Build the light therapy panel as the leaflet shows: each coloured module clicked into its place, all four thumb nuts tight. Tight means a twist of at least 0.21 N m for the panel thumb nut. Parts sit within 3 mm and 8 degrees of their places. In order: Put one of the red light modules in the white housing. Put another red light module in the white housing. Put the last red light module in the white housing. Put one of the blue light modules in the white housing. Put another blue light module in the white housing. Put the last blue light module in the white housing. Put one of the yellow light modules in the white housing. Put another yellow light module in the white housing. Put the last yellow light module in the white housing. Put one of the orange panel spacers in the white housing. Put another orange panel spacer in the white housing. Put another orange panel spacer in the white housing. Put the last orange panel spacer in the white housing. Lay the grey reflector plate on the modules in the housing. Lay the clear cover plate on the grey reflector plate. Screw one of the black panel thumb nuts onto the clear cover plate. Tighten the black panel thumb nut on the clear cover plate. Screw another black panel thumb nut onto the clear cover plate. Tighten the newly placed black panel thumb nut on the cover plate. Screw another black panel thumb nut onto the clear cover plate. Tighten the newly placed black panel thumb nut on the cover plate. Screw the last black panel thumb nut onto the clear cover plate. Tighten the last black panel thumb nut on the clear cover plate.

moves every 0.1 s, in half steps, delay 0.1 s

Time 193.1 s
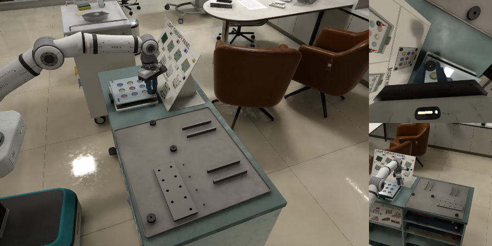C542 R459680503501600498430500428025e376615470

R498500502500612500500
R500500502500612500500
R500500502500612500500
R500500502502612500500
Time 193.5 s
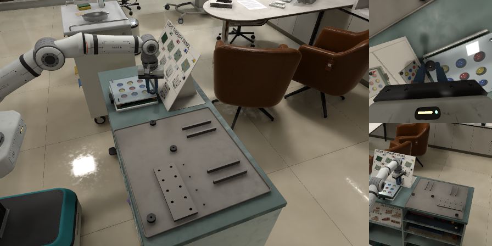C542 R459680506500600498400500504025e377616471

R500500500502610500500
R500500500500604500500
R500500500500566500500
hold
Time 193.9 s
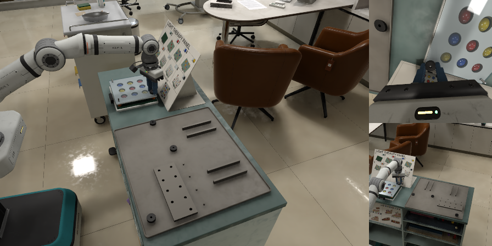C542 R462680509499600499434500575025e377617471

hold
hold
R500500500500500500515
R500500500500500500511
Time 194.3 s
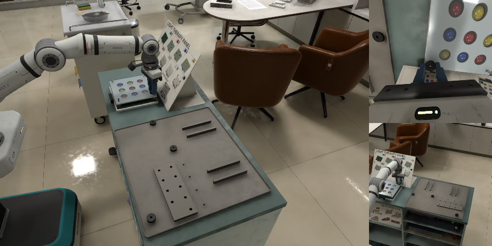C542 R462680509499600499442500582026e377617471

hold
hold
R498498500500474500500
R496498498500430500500
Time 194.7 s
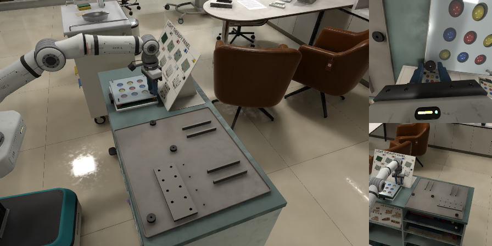C542 R462680509499600499436500577036e377617471

R496498498500400500500
R498500498500392500500
R500502500500390500500
R500502500500388500500
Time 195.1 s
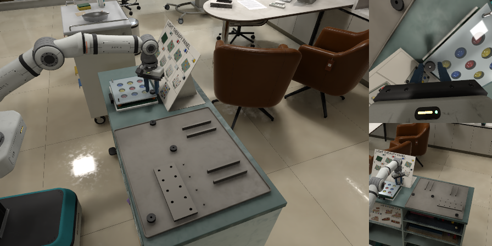C542 R459680507500600498402500520036e376615470

R500500500500388500500
R500498500500390500500
R500498500500390500500
R500500498500388500500
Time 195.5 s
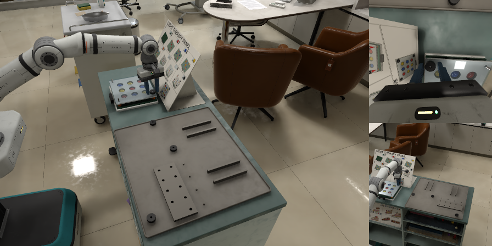C542 R459680503501600499420500441036e376615470

R498500500500388500500
R498500500500390500500
R498500502500390500500
R500498500500388500500
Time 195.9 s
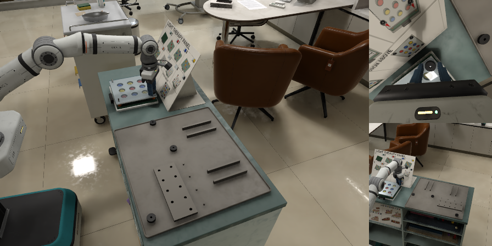C542 R461681501502600500490500400036e376614470

R500498500498388500500
R500498500498390500500
R500500500500390500500
R500500500500388500500
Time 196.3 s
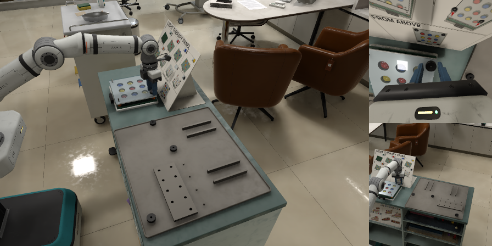C542 R464680501501600501567500426036e376615470

R500498500500388500500
R500498500500390500500
R500500498500390500500
R498500500500388500500
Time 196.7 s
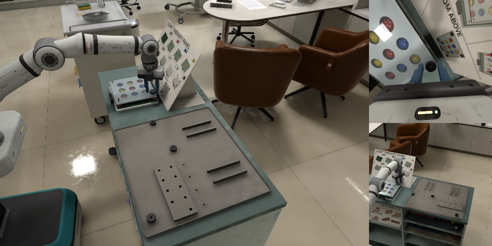C542 R467680504500600502599500511036e377616470

R498500500500388500500
R500500500500390500500
R500498498500390500500
R500498498500388500500
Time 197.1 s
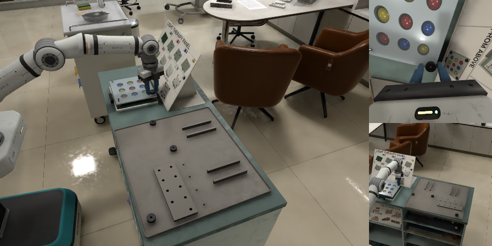C542 R466680507498600501558500581036e377616470

R500498500500414500500
R500500500500458500500
hold
hold
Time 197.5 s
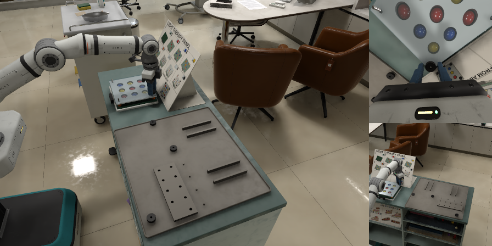C542 R465680508498600500522500598036e377616470

hold
hold
R500500500500500500464
hold
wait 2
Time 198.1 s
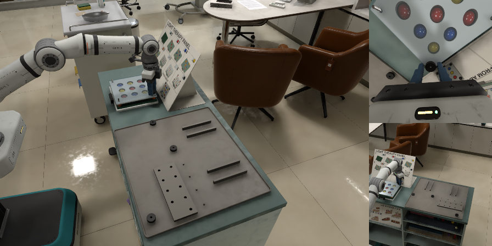C542 R465680508498600500522500598030e377616470

hold
hold
R498498500500526498500
R498498500500570498500
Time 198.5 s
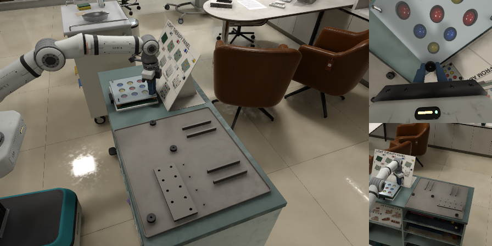C542 R465680508498600500524500597026e377616470

R498498500500600500500
R500498500500610502500
R500498500500612500500
R500498500500612500500
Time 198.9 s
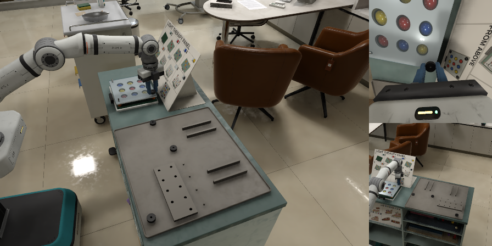C542 R467680506499600501583500555025e377616470

R500498500500610500500
R500500500500610500500
R500500498500612500500
R500500498500612500500
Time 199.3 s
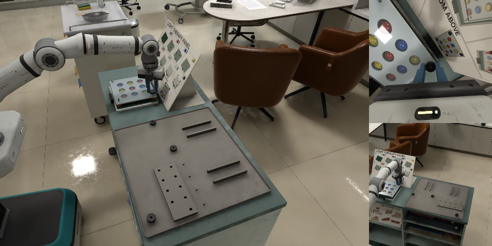C542 R466680502501600501597500475025e377616470

R500498498500610500500
R500498498500610500500
R500498498500612500500
R500498498500612500500
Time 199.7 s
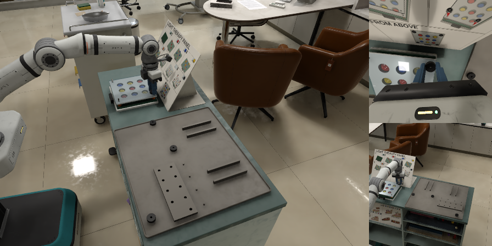C542 R464681501501600500547500412025e377616470

R500498498500612500500
R500498500500612500500
R500498500500610500500
R500498498500610500500
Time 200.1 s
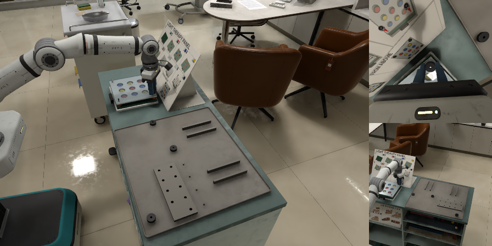C542 R460681502501600499456500410025e377616470

R500498498500612500500
R500498498500612500500
R500498498500610500500
R500498500500610500500
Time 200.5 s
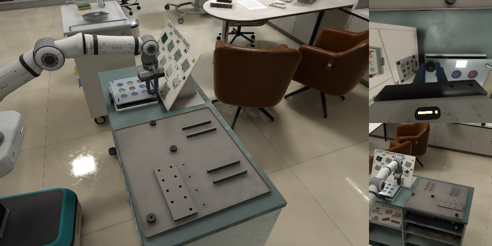C542 R459681505500600499404500473025e377616470

R500498500500612500500
R498498500500612500500
R500498500500612500500
R500498500500610500500
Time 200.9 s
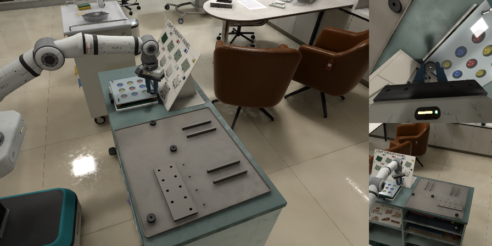C542 R460681507499600499410500544025e377615470

R500498500500586500500
R502498500500542500500
hold
hold
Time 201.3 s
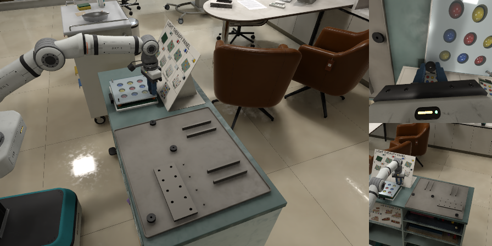C542 R462681508498600499442500582025e377616470

R502498500500500498515
R502498500500500498511
hold
hold
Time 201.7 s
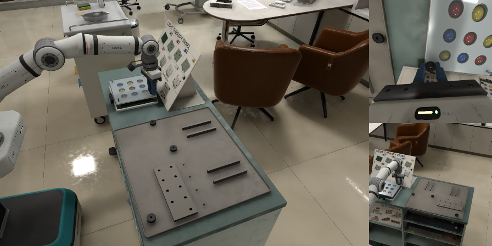C542 R462681508499600499443500582029e377616470

hold
hold
R498498500500492500500
R500498500500456500500
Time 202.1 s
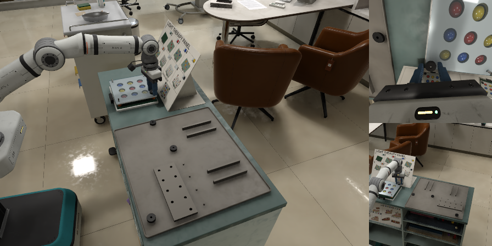C542 R462680508499600499442500582036e377616470

R500500500500418500500
R500502500500400500500
R500500500500396500500
R498498500500394500500
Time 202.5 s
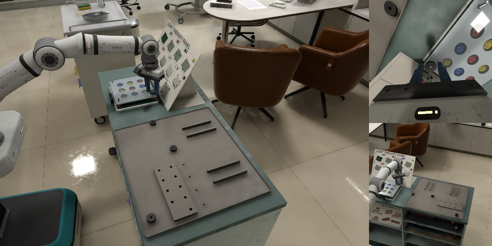C542 R460681507500600499406500534036e377616470

R500500500500396500500
R500500500500396500500
R500500500500396500500
R498500500500396500500
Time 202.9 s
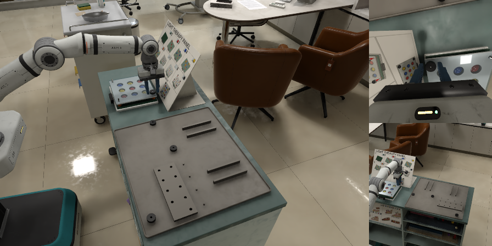C542 R459681504501600499410500457036e376615470

R498500500500396500500
R500500500500396500500
R500500500498396500500
R500500500498396500500
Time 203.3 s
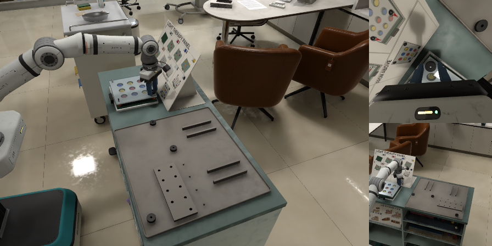C542 R460681501502600500466500406036e376615470

R498498502500396500500
R498498500500396500500
R500498498500396500500
R500500500500396500500
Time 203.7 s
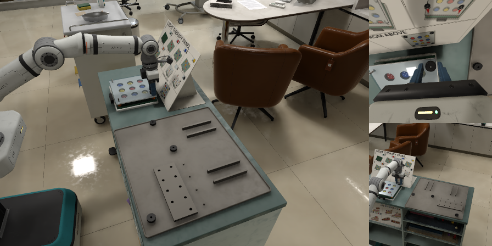C542 R463681500502600501543500410036e376615470

R500500500500396500500
R498500500500396500500
R498500500500404500500
R500500500500440500500
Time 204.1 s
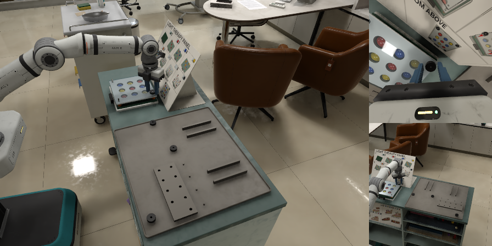C542 R466681502501600502594500466036e377616470

R500498500500478500500
hold
hold
R500500500500500500464
hold
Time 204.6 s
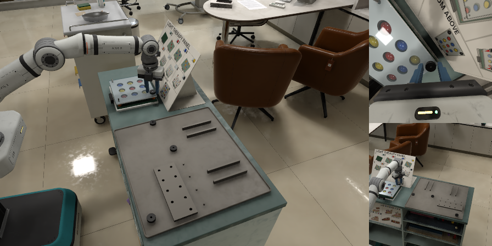C542 R466681503500600502599500483036e377616470

hold
hold
R498498500500508500500
R498498500500542500500
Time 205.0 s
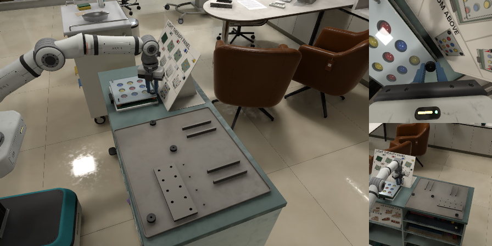C542 R467681503500600502599500483025e377616470

R498498500500580500500
R498498500498598500500
R496498500500602500500
R496498500500600500500
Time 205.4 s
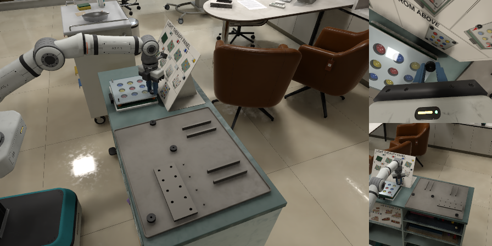C542 R465681501501600501579500438025e377616470

R496498500500600500500
R496498500500600502500
R498500500500602502500
R498500502500602500500
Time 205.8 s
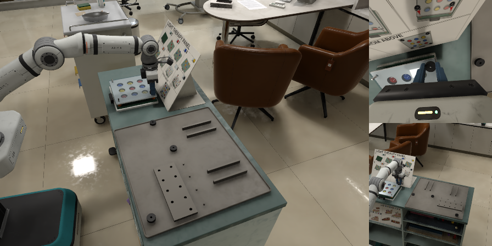C542 R462681500502600500515500401025e376615470

R498500502500600500500
R498500502500600500500
R498500502500600500500
R498500502500600500500
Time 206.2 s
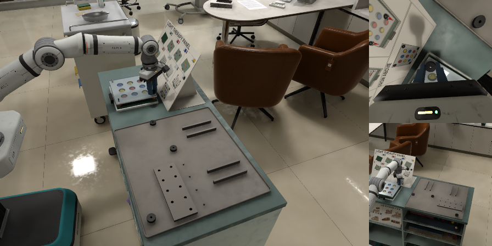C542 R460681502501600499442500418025e376615470

R500500502502600500500
R500500502502600500500
R500500502502600500500
R498500502500590500500
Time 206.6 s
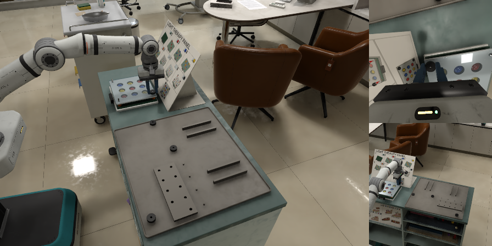C542 R459681505500600498402500480025e377616470

R498500502500578500500
R498498502500566500500
R498498502500552500500
R500498502500530500500
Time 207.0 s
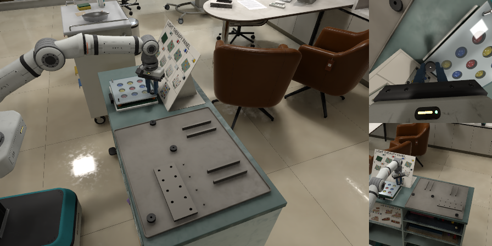C542 R460681508499600498409500542026e377616471

R498498500
hold
hold
R498498498500522500500
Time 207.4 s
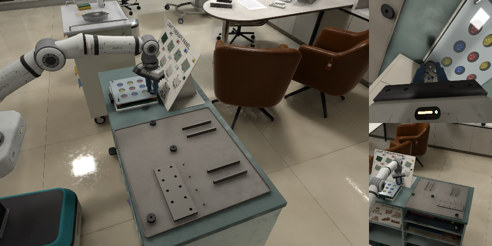C542 R460681508499600498413500549026e377616471

R500500498500540500500
R500500500500530500500
R500500500500512500500
hold
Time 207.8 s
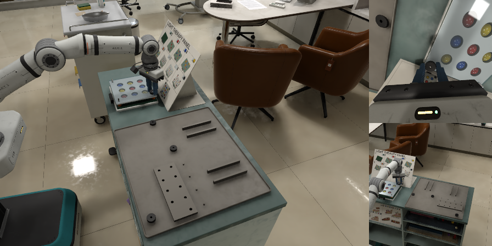C542 R461681508499600499423500564027e377617471

hold
R500500500500500500514
R500500500500500500509
hold
hold
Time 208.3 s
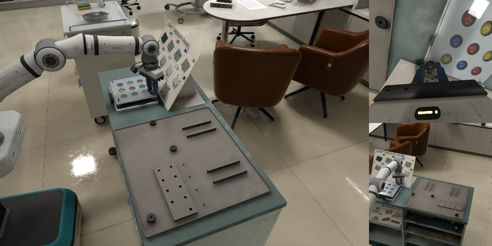C542 R461681508499600499424500565036e377617471

hold
hold
R498498498500478500500
R500498498500436500500
R500498498500430500500
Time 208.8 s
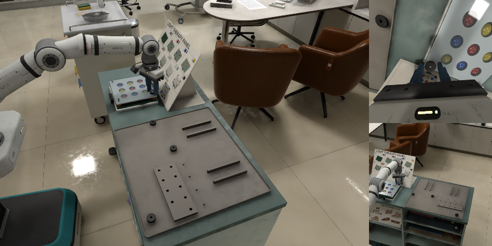C542 R461681508499600499420500560036e377616470

R500500500500462500500
R500500500
hold
hold
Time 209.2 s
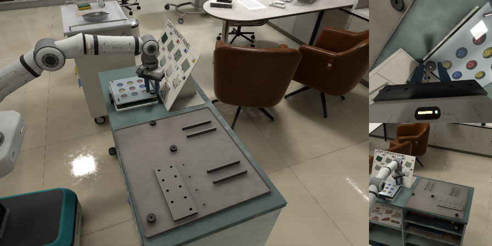C542 R460681507499600498405500531036e377616470

R500500500500500500464
hold
hold
hold
hold
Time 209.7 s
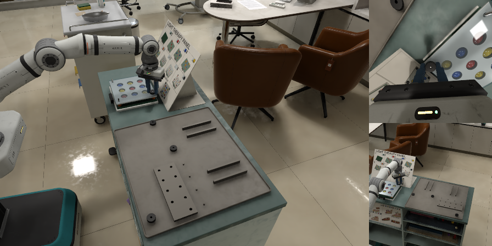C542 R460681507499600498405500531026e377616470

hold
R500498498500520500500
R500498498500556500500
R500498500500564500500
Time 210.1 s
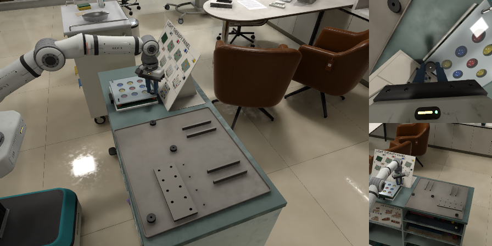C542 R460681507499600498409500541026e377616470

R500498500500536498500
R500498500500512498500
hold
hold
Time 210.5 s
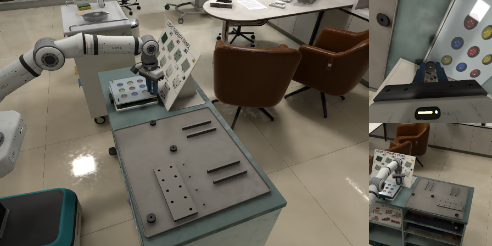C542 R461681508499600499420500561027e377616470

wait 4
R500496498500500500514
R500496498500500500509
hold
hold
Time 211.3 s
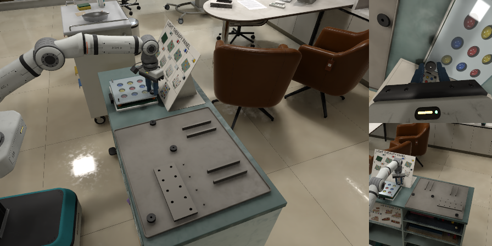C542 R461680508499600499421500561036e377616470

R500502502500478500500
R498502502500436500500
R498500500500430500500
R500498500500462500500
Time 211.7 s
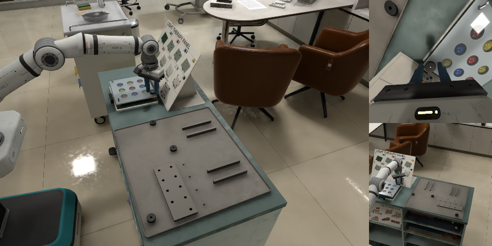C542 R460681507500600498406500535036e377616470

hold
hold
hold
R498500500500500500464
hold
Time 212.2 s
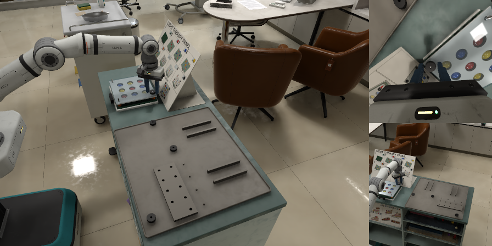C542 R459681507500600498404500526036e377616470

R500498500
hold
hold
hold
R498498500500520500500
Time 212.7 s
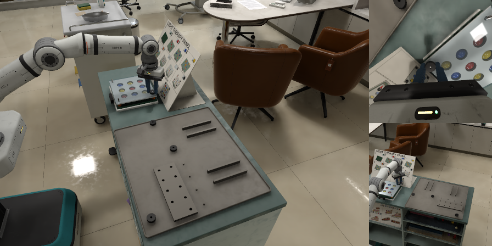C542 R459681507500600498403500526026e377616470

R498498500500556500500
R498498500500562500500
R498498500500536500500
hold
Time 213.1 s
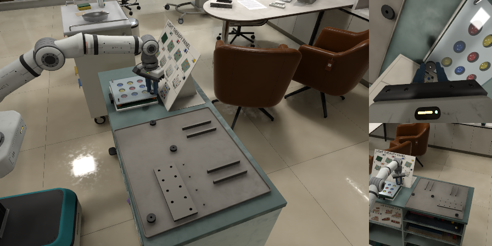C542 R460681508499600498415500553027e377616470

hold
R498498500500528500500
R498498498500548500500
R498498498500536500500
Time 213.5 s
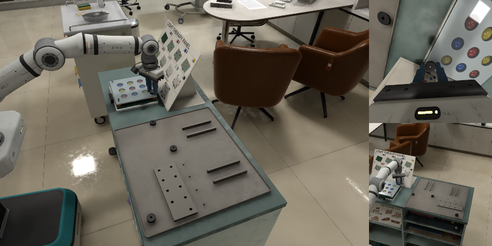C542 R461681508499600499422500563027e377616470

hold
R500498500
hold
R500498500500502500515
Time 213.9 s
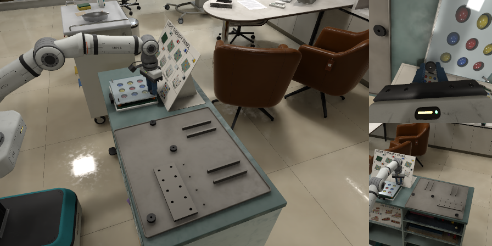C542 R461681508499600499433500574027e377616470

R500498500502502500509
hold
R500500500500500500500
R500500500500492500500
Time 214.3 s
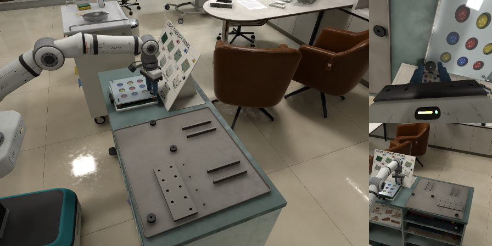C542 R461680508499600499433500574036e376615470

R500500502500456500500
R500500500500418500500
R500500502500400500500
R500500500500396500500
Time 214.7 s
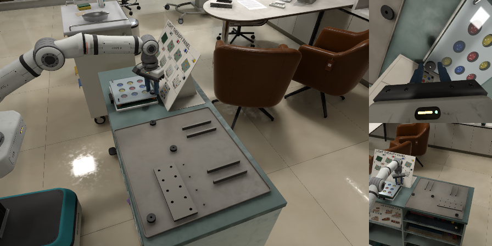C542 R460681507499600499409500541036e377616470

R500500500500396500500
R500500500500402500500
R500500500500438500500
hold
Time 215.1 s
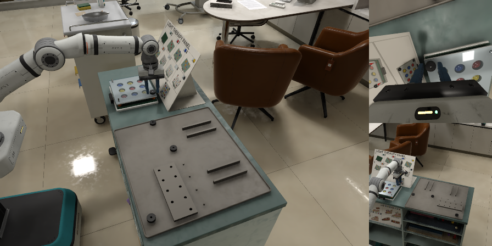C542 R459681505500600499405500470036e377616470

hold
hold
R500498500500500500464
hold
hold
